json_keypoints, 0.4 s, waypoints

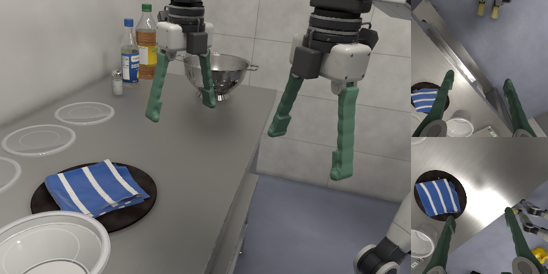R 676 -278 165, 0 0 -100, -98 -21 0, 124. L 586 -27 184, 0 0 -100, 0 100 0, 124. Camera 949 301 421, -44 -78 -45, -88 46 7
{"right": {"points": [676.0, -278.3, 285.1, 746.6, -263.3, 165.3, 606.1, -293.1, 164.9]}, "left": {"points": [585.6, -27.3, 303.7, 585.7, 44.7, 183.6, 585.7, -99.3, 183.7]}}

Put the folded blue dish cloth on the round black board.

{"done": true}
